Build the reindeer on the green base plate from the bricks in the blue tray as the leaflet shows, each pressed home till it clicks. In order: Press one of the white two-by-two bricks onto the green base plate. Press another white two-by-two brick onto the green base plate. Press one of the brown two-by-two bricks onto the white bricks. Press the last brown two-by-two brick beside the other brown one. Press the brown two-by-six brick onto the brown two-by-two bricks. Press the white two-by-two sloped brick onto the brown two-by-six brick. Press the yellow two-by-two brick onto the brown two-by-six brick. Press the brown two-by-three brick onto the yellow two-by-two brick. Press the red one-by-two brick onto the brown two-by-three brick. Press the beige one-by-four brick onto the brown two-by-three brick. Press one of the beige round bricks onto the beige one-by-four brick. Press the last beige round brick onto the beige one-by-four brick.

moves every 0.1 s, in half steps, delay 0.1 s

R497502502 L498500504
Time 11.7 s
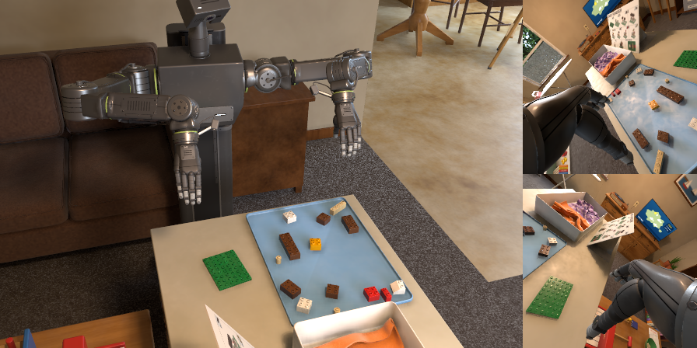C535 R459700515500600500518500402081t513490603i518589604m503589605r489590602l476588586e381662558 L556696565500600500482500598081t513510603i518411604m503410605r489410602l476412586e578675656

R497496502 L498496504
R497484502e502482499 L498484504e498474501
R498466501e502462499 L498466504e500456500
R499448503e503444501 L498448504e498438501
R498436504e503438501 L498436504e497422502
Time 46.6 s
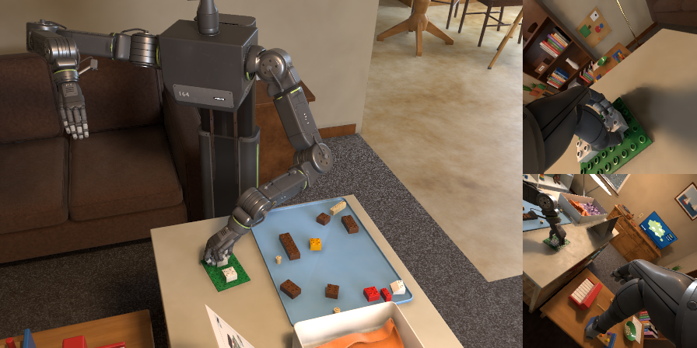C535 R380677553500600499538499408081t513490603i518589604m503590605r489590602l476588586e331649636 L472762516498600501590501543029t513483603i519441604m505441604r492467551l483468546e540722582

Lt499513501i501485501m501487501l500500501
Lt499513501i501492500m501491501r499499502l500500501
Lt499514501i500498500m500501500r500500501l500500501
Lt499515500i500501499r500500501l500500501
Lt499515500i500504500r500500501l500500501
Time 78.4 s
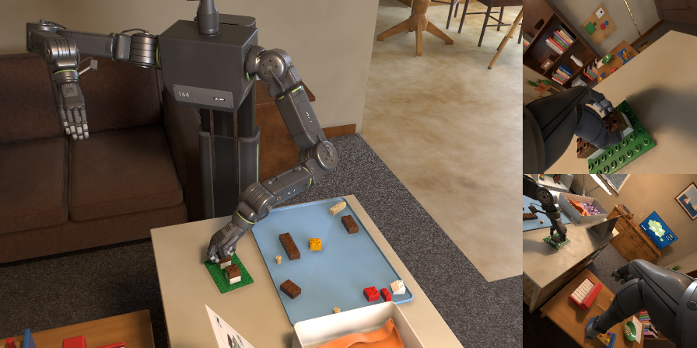C535 R380678553500600499538499408081t513490603i518589604m503590605r489590602l476588586e331649636 L475757514498600501588502547031t513482604i519439605m506439604r492466548l483468545e543719581

L517434508500502500500t500509499i500492500m500492500r500500502l500500501
L535426516500504500500t500508500l500500503e548460490
L569444528499508498500r499500504l500500502e580444508
L599472540499510498500m499499501e599436531
L621500548502512499500m499500501r500500503l500500501
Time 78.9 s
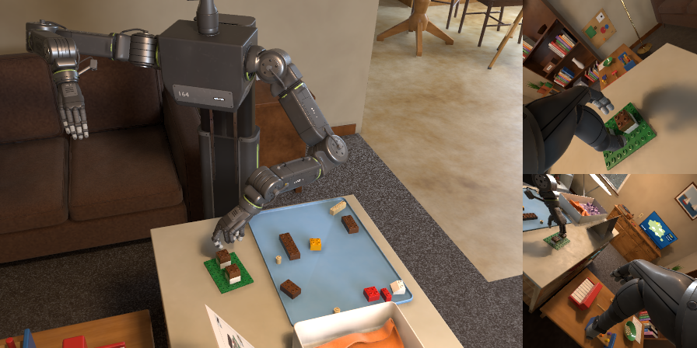C535 R380678553500600499538499408081t513490603i518589604m503590605r489590602l476588586e331649636 L482745517498600500589502545047t513491604i519431605m506431604r492466552l482468548e550714580

L627516551502514499500
L627524551502514499500r500500502l500500501
L626528549501514497500r500500502l500500501
L621528548499514498500
L610526545499512498500
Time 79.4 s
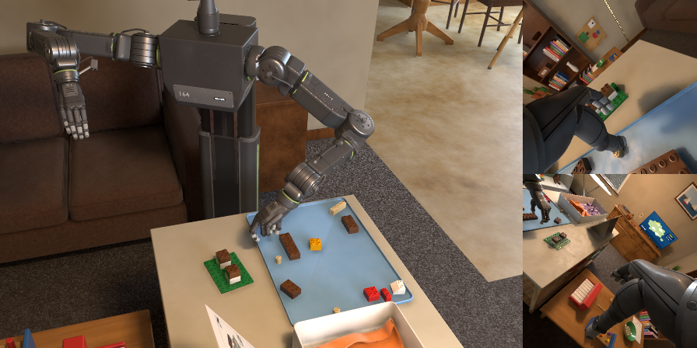C535 R380677553500600499538499408081t513490603i518589604m503590605r489590602l476588586e331649636 L507748527499600500593501536047t513491604i519431605m505431605r492466555l482468549e570700593

L585528535499510498500l500499501
L560530525
L535528516502504499500
L518522510
L509514506
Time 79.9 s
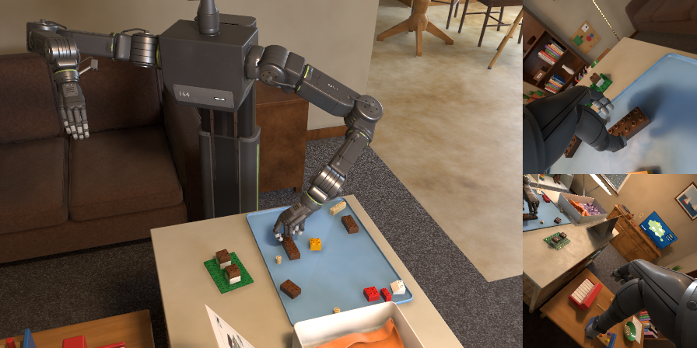C535 R380677553500600499538499408081t513490603i518589604m503590605r489590602l476588586e331649636 L522753533499600500595501531047t513491604i519431605m505431605r492466555l482467550e577692601

hold
hold
hold
hold
L498516497499498498500
L497530495
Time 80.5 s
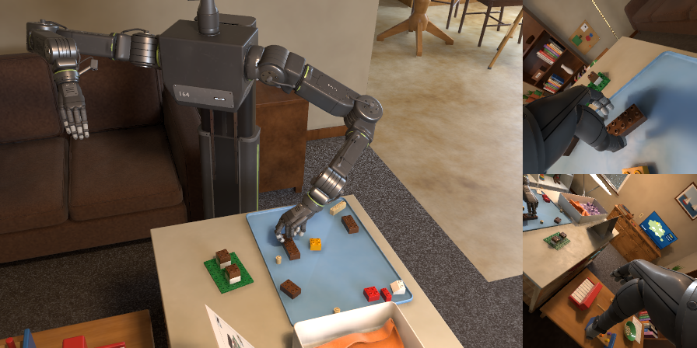C535 R380677553500600499538499408081t513490603i518589604m503590605r489590602l476588586e331649636 L523754533499600500595501531047t513491604i519431605m505431605r492466555l482467550e577692602

L497540495
L499540498500498500500
L500532500
L501522502
hold
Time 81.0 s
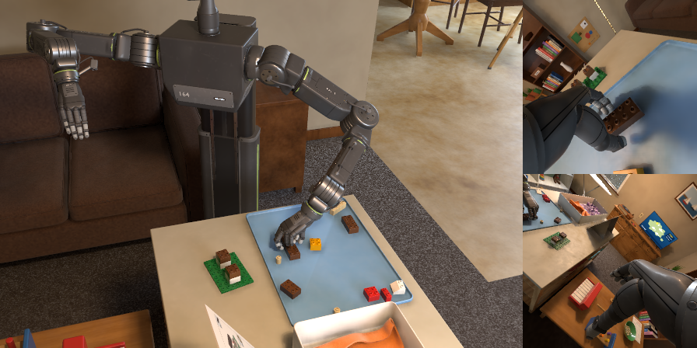C535 R380678553500600499538499408081t513490603i518589604m503590605r489590602l476588586e331649636 L522761532500600500595500532047t513491604i519431605m505431605r492466555l482467550e575697602

hold
hold
L496502500t500497500i501503501m500503500
L493502500500502500500t500491500i501508501m500509500
Lt500488500i500512500m500512500
Lt500495500i500505500m500505500
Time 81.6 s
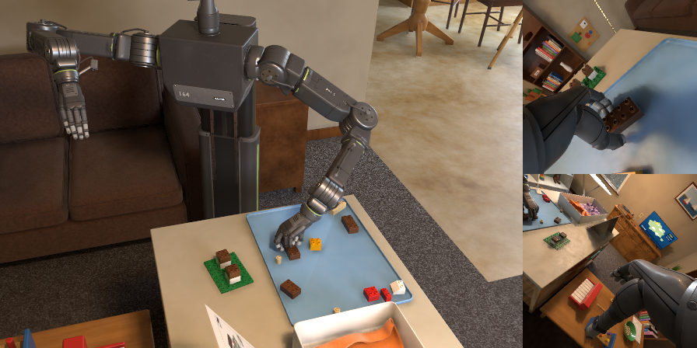C535 R380678553500600499538499408081t513490603i518589604m503590605r489590602l476588586e331649636 L522762532500600500595500532037t513486604i520436606m505437605r492466555l482467550e574698601

Lt500492499i499504499m500504499r500500499l500500499
L500500500t501480495i499509498m500509497r500500497l500500498
Lt503470489i498515496m500514494l501500498
Lt503470489i498515496m499515494l501500498
Lt503469488i498517495m499517493r500500498l501500498
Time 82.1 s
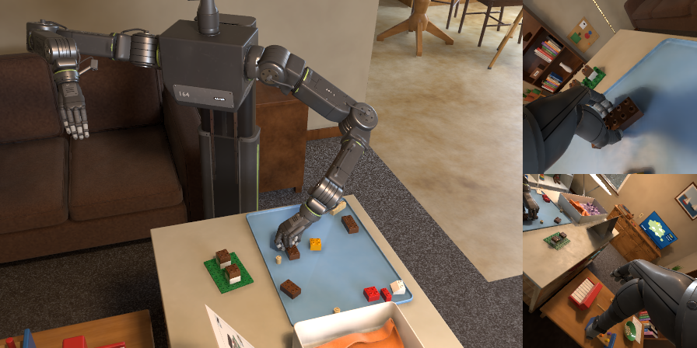C535 R380678553500600499538499408081t513490603i518589604m503590605r489590602l476588586e331649636 L522762532500600500595500532026t513480604i520441605m506441605r492466553l482467548e574698601

Lt503470488r500500498
Ll501501498
hold
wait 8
L499482503
L496460500
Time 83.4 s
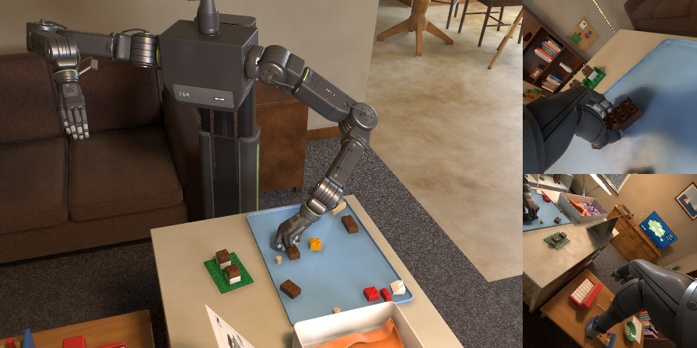C535 R380678553500600499538499408081t513490603i518589604m503590605r489590602l476588586e331649636 L522762532500600500595500532026t513480604i519441605m505442605r492466551l483468546e574698601

L481438493500498500500
L461430482500496500500
L431440465500494500500
L409456450500492500500
L396470442500490500500
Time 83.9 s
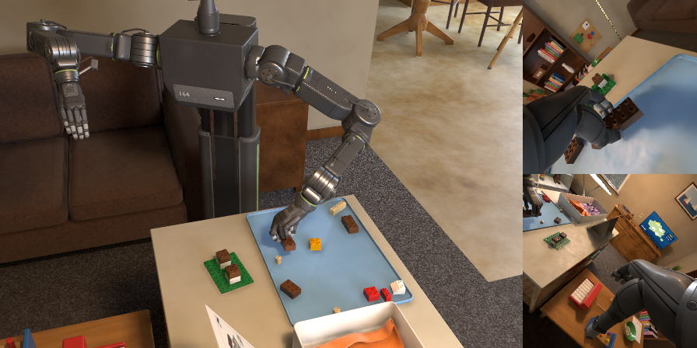C535 R380677553500600499538499408081t513490603i518589604m503590605r489590602l476588586e331649636 L516751529500600500594500533026t513480604i519441605m505442605r492466551l483468546e575695597

L391476437501490502500
L389476437501488502500
L389478437501488502500
L394488441498490501500
L401500446498492501500
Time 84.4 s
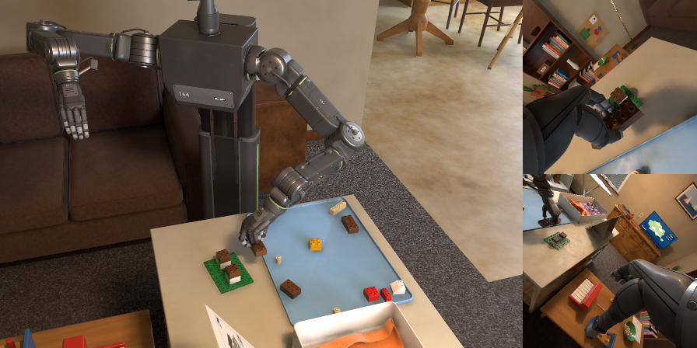C535 R380678553500600499538499408081t513490603i518589604m503590605r489590602l476588586e331649636 L494745516500600502592499540026t513480604i519441605m505442605r492466551l483468546e561706582

L425516462498494501500
L449526475
L474526488
L488520496
hold
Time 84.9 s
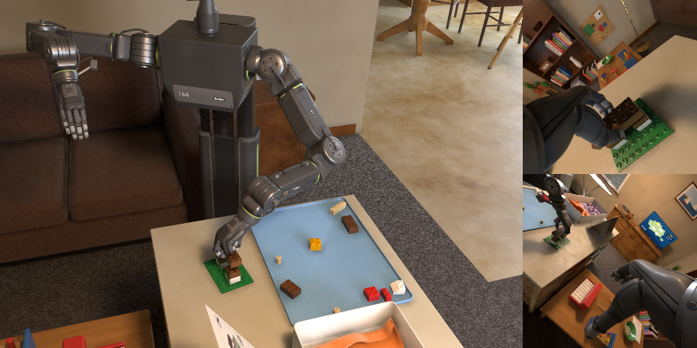C535 R380678553500600499538499408081t513490603i518589604m503590605r489590602l476588586e331649636 L479747508500600502590499544026t513480604i519441605m505442605r492466551l483468546e547712573

L498506501
hold
hold
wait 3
L502506503500498500500
L503512505
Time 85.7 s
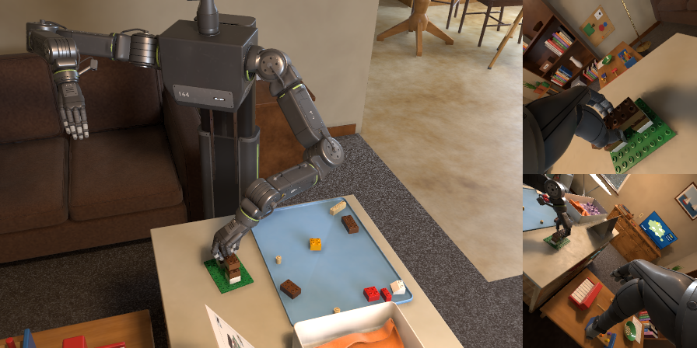C535 R380678553500600499538499408081t513490603i518589604m503590605r489590602l476588586e331649636 L478749508500600501590500544026t513480604i519441605m505442605r492466551l483468545e546712573

L503514505
L502512503500498500500
L503508501
L502504499
L499502498
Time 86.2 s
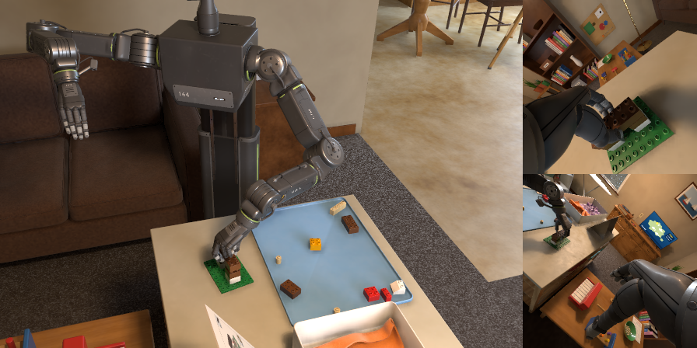C535 R380678553500600499538499408081t513490603i518589604m503590605r489590602l476588586e331649636 L479751508500600501589500545026t513480604i519441605m505442605r492466551l483468546e546713574

hold
L499502498
L499502498
hold
L499502498
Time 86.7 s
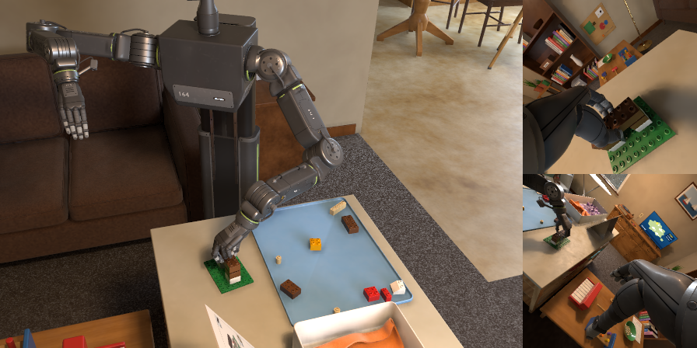C535 R380678553500600499538499408081t513490603i518589604m503590605r489590602l476588586e331649636 L478751507500600501589500545026t513480604i519441605m505442605r492466551l483468546e546713574

hold
hold
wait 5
L501504502
L501508502
L501514502
